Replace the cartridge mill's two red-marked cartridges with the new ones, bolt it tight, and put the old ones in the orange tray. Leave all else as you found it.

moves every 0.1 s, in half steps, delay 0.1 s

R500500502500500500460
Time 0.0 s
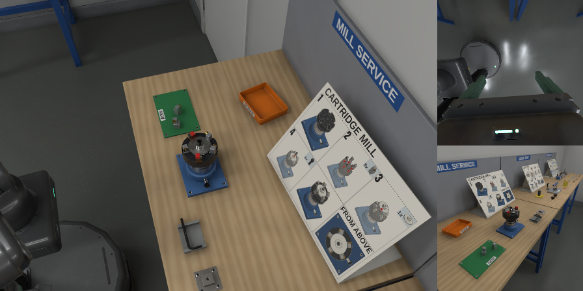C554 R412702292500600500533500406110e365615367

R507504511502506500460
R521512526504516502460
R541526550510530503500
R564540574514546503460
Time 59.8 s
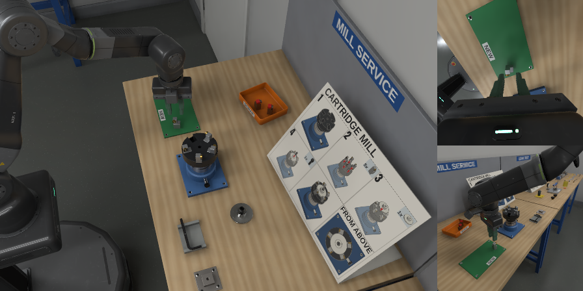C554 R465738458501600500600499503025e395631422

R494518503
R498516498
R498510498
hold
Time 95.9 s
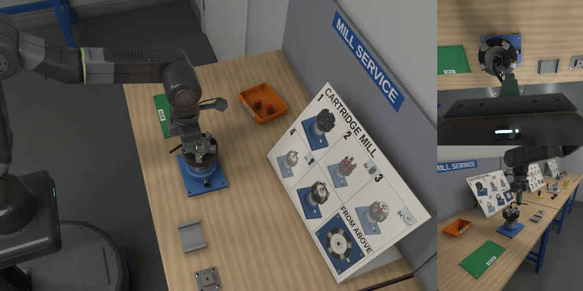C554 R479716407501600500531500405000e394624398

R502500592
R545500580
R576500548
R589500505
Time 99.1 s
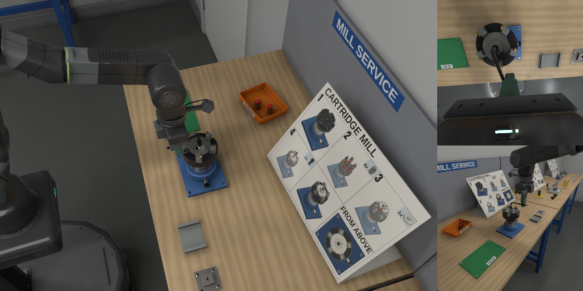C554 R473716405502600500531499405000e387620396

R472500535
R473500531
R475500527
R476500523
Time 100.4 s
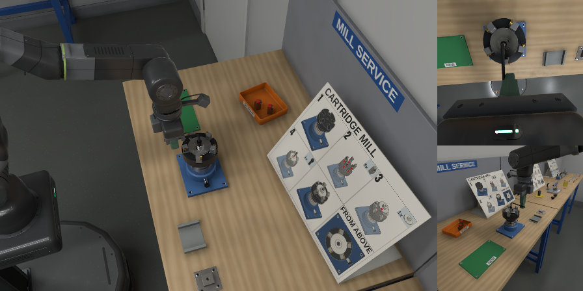C554 R470715408501600499531499405000e385620397

R510452499481502492500
R508462519462506482500
R506478538441508472500
R507490546426510466518
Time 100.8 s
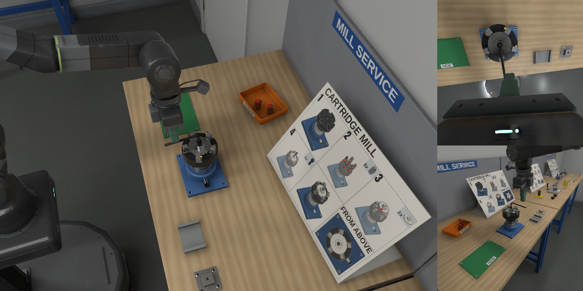C554 R472706407507599485528484405000e382619398

R511502547420508466500
R514510541424504470500
R514514533435502477500
R510514521448502483500
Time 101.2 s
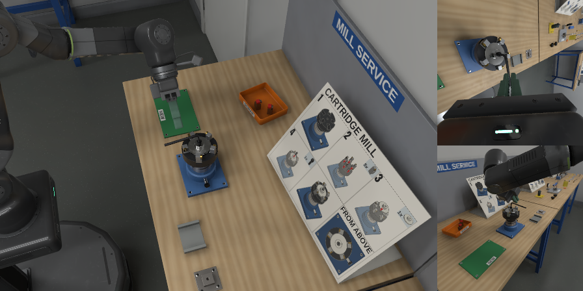C554 R475706416525572435514431429014e388625415

R509514505469502491500
R505512491485500496500
R503504490494500499500
R499502494
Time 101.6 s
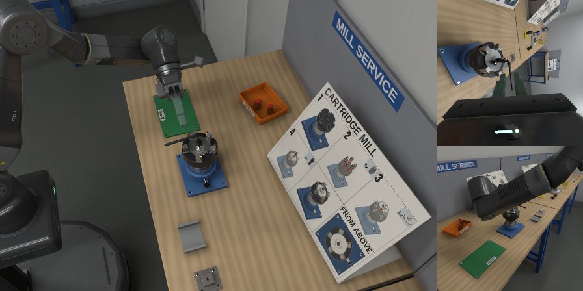C554 R477708419529550419507414449018e395631424

hold
hold
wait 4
R500500498
hold
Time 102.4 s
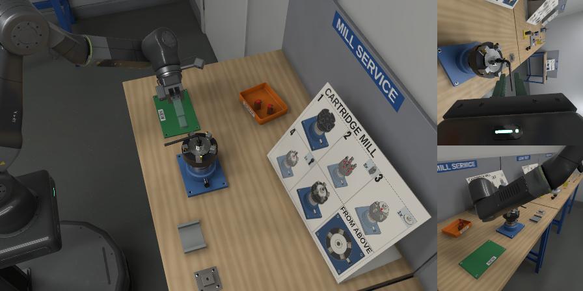C554 R477709418529550418507414450018e395632424

hold
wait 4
R503502488500496498500
R506508477500492498500
R507512471502492498500
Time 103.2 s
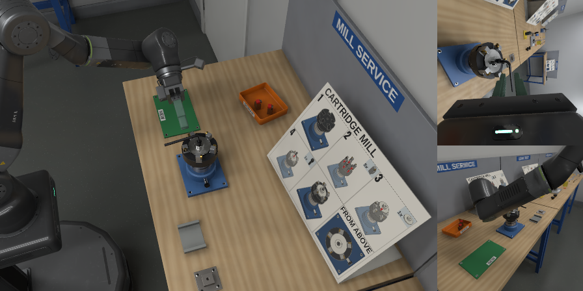C554 R478709418530549418507413450018e395631424

R507514471502494498500
R508512477
R504508483500498500500
R501504492
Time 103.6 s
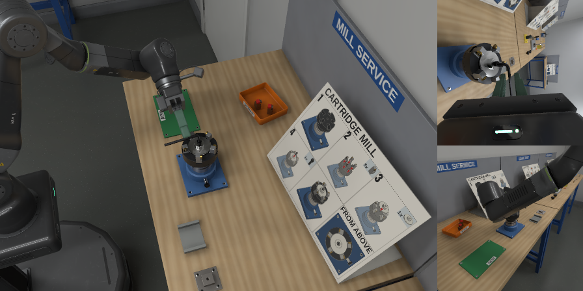C554 R480713412534549420508414450018e396631421

hold
hold
R498498498500500500482
hold
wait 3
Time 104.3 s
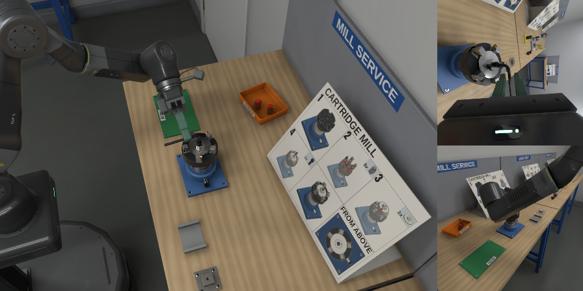C554 R480713411535549420509414450018e396630421

R500498498
hold
hold
R500496500499500506500
R500494500495500511500
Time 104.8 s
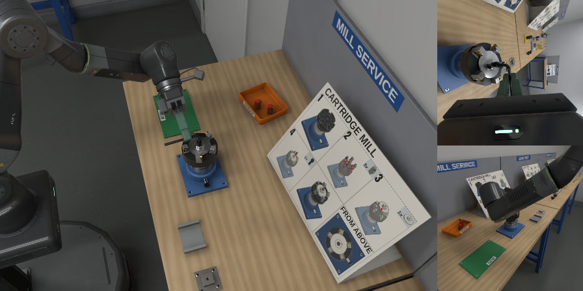C554 R480713411534550420510414450005e396631421

R502492500495500511500
R502488500497500510500
R500480500
R498474496502502502500
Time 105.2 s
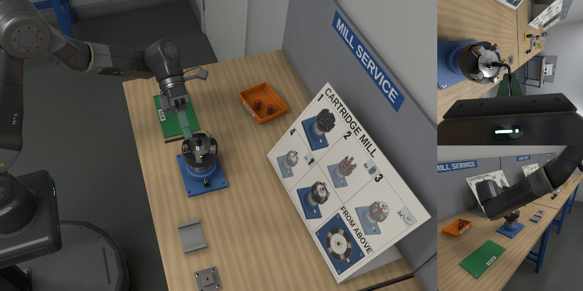C554 R480711411530550419517413453005e397631421

R492470483517518504500
R488472463535538508500
R487494433549552509500
R486522407557558506500
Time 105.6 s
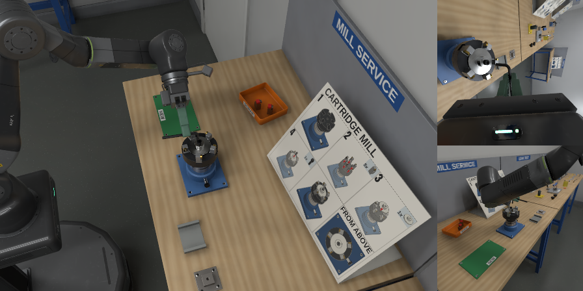C554 R479706406513565425509424436005e397628414

R487534395558560498500
R489532395557560492500
R493530398557558484500
R496532402556558478500
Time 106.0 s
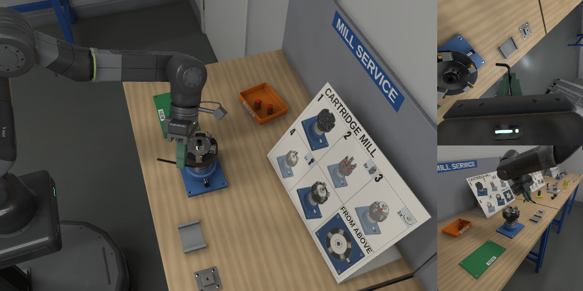C554 R476713384488591460473459413005e398625396

R499544414553560472500
R502558427551560466500
R506578447544560461500
R508592465540560456500
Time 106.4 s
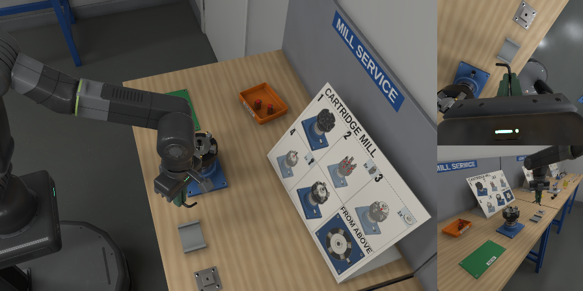C554 R477722368499600498436497424005e396623385

R510596477531556454500
R508588479526550457500
R506570483518540464500
R504554485509530473500
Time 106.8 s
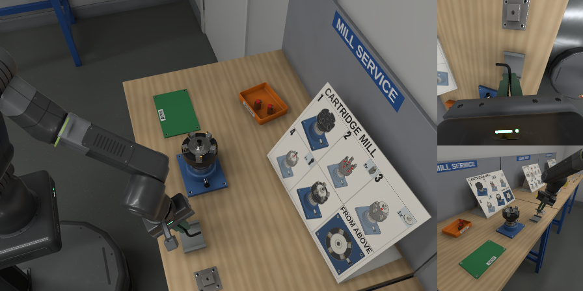C554 R479744360538591516416541464005e397625376

R499542494504516485500
R498532500502504496515
R498518502500500500510
R498506502
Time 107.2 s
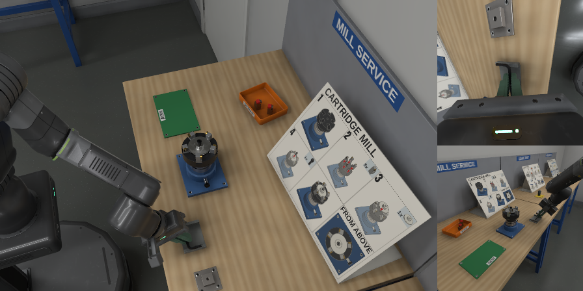C554 R480753359547587515417550475005e401627374

hold
hold
hold
hold
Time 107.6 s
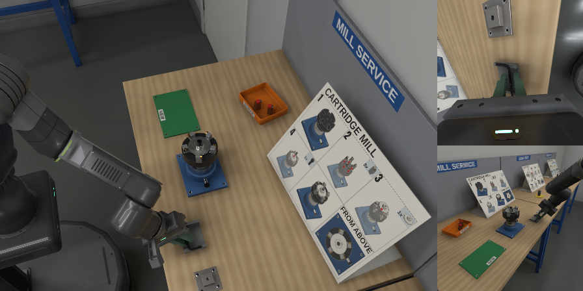C554 R480753359547587515417550474015e401627374

hold
hold
R498498502
R498498504
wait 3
R490482499498500500540
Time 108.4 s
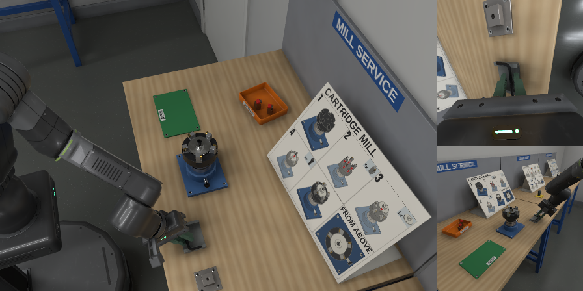C554 R480753359547587515417550474015e401627374

R485464496499500506540
R495448494493498525540
R513442493487500544536
R521438492483500550500
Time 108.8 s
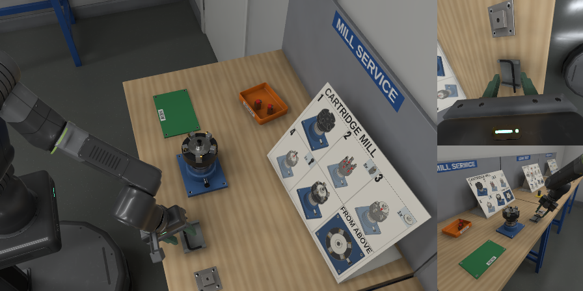C554 R480743358532594510410533472059e398625377

R521440490481500550500
R515450490484500542500
R510468495491502527500
R504484498495500513500
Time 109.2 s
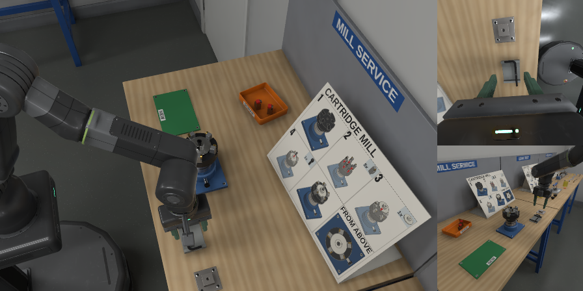C554 R483734356504600501405504470059e404628379

R498492500498500504500
hold
R498500500500500500500
R498500500
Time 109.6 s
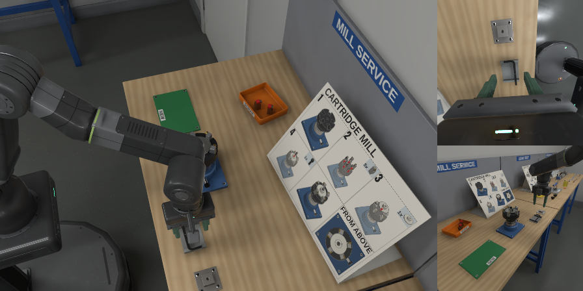C554 R484732356500600500404500471059e406629380

hold
hold
hold
hold
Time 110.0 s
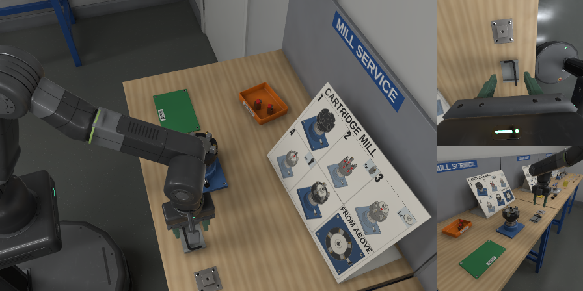C554 R484732356500600500404500470059e406629379

hold
hold
hold
hold
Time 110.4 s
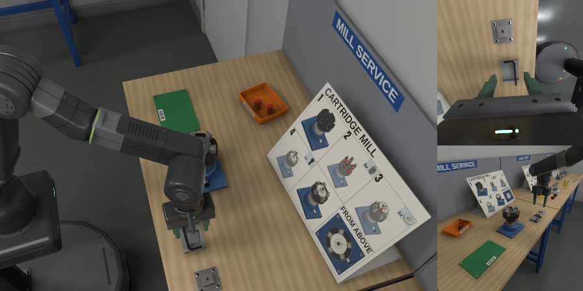C554 R484732356500600500404500470059e406629379

done
